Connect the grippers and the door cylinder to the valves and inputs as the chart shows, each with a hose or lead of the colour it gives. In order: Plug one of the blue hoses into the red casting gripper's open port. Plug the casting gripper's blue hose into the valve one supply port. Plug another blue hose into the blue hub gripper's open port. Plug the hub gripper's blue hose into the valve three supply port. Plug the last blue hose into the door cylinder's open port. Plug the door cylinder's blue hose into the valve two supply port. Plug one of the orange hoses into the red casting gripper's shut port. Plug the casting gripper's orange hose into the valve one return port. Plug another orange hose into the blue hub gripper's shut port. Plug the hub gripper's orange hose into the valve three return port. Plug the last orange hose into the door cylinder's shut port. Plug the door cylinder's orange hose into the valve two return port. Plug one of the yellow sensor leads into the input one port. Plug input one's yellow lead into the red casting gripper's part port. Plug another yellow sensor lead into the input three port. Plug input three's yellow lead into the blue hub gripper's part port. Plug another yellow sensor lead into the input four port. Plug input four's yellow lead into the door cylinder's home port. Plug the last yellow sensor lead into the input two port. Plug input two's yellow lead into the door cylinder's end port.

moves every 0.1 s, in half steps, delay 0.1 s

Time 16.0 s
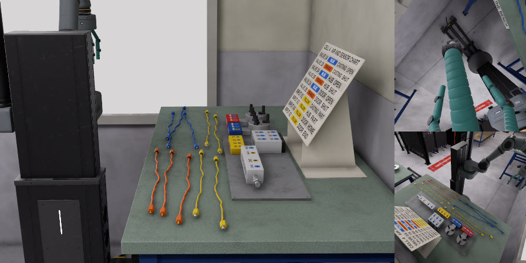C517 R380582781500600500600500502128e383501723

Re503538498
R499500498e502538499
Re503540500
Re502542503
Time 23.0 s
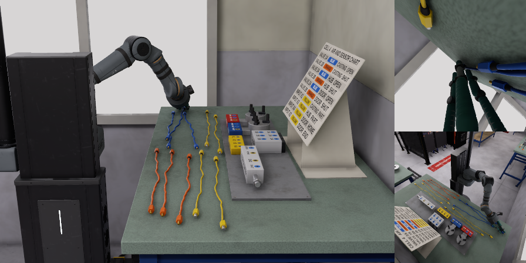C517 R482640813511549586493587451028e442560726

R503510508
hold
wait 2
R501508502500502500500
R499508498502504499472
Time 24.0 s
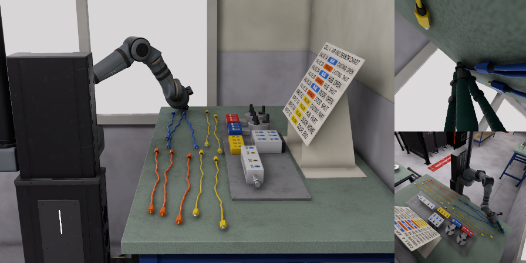C517 R482641813512548587493588452020e441560726

hold
hold
hold
hold
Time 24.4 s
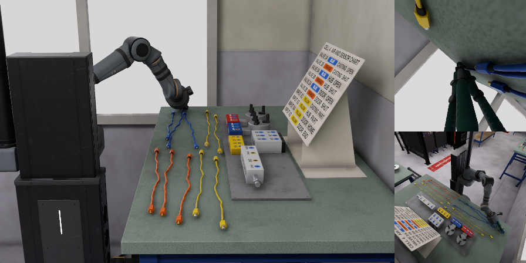C517 R482641813512548587493588452019e441560726

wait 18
R505484496
R507460492497500500500
R511438482494494495500
R516432468487486489500
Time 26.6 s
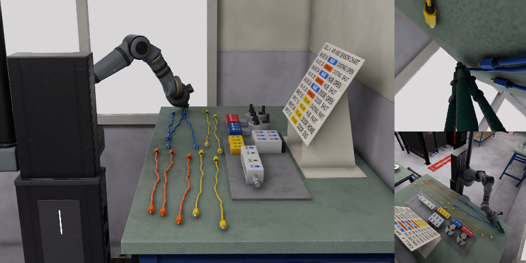C517 R483637812513549586493587451019e441557725

R521444465482480486500
R524460465479476481500
R524470465477476479500
R524476462479476481500
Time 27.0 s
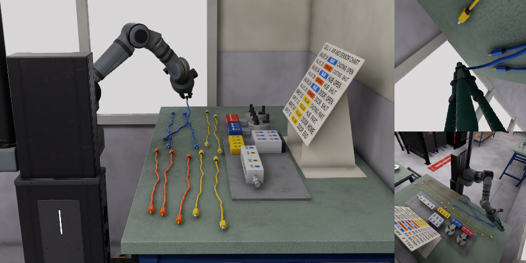C517 R487625805508558581510580441019e442546719

R525482459479476481500
R526484461479476481500
R524486462477478479500
R523488461477478479500
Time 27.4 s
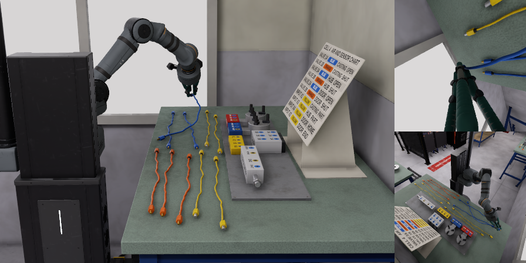C517 R493620796503570571533567433019e446541715

R523490461477476479500
R526492461479476481500
R524494462479478481500
R522494462479478481500
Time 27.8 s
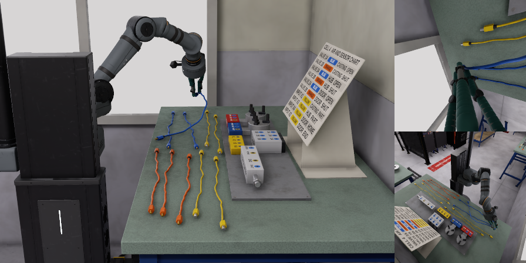C517 R499617787503582558556546431019e449540712

R520492463477478479500
R522494462477478479500
R520494463477476479500
R520494463477476482500
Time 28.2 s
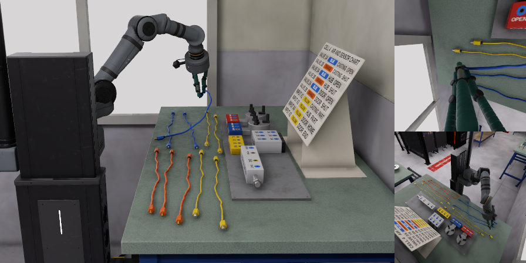C517 R503616779507588546572528436019e450539712

R520496463477478482500
R520498463477478479500
R518496464477478479500
R517494463477478479500
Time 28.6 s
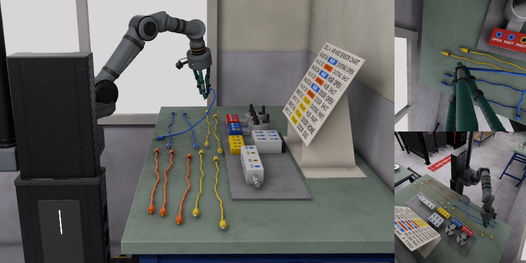C517 R507615771514594533585506447019e450539712

R520496463477478479500
R520498463479476481500
R520500466479476481500
R522502466477478479500
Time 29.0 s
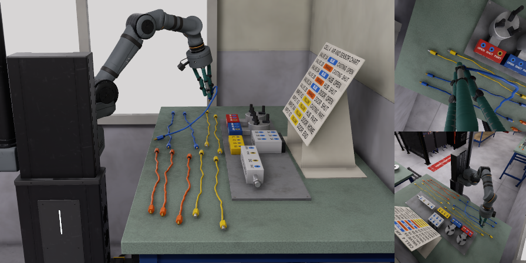C517 R511614763523595520592485464019e448537711

R525502467477478479500
R526504468477478479500
R537510473477478479500
R546516481479480481500
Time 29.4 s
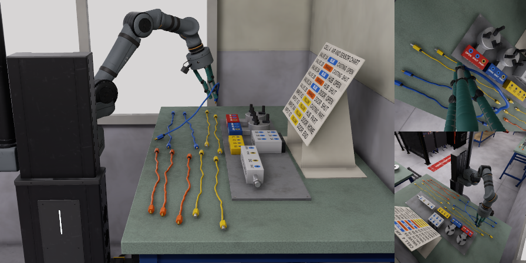C517 R518614755537593509593464488019e445536712

R557526490486486488500
R562530497492494493500
R553528498498498497500
R537520500
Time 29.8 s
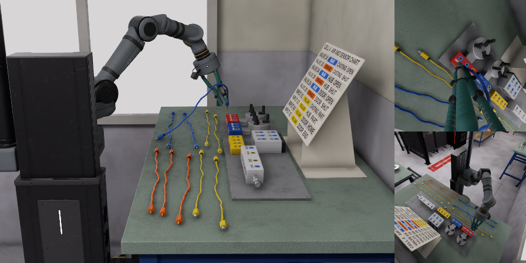C517 R530620753543590503590457500019e453543715

R518510501
hold
hold
hold
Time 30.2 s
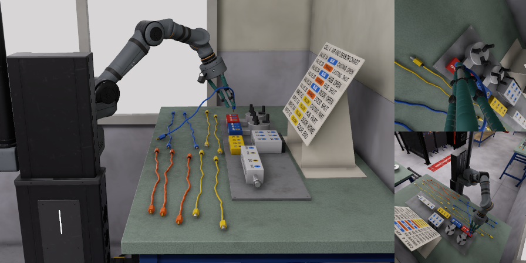C517 R534622753544590504590456500019e455544715

hold
hold
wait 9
R502508503499500498500
R505516506498500497500
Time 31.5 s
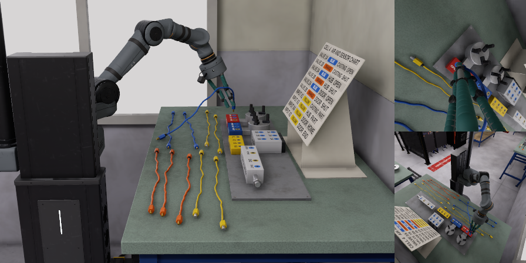C517 R534622753544590504590456500019e455544715

R502520506498500497500
R500518503
R500516500
R500516497
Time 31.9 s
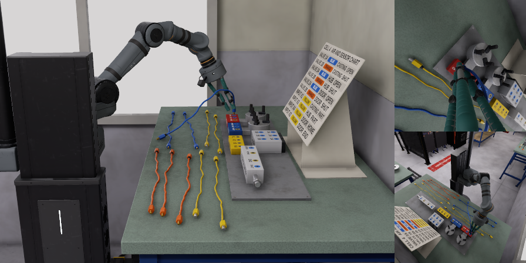C517 R534626754545589503589455501019e455546717

R500512500
hold
hold
hold
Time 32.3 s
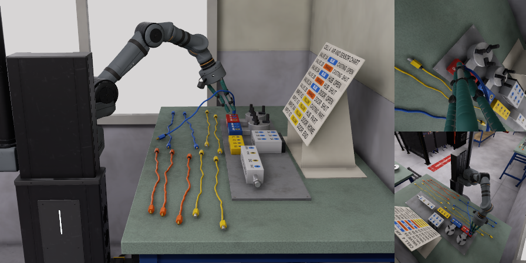C517 R534627754546589503589454500019e455546717

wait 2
R500518500
R500530500
R500532500
R499534498
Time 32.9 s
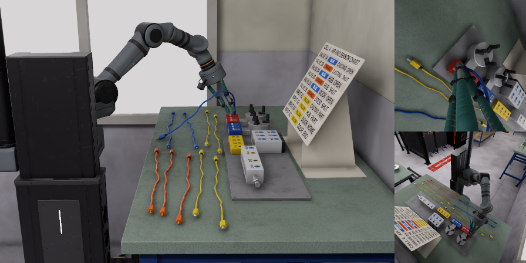C517 R534628754547588503588453500019e455546717

hold
R500526500
hold
R500524500
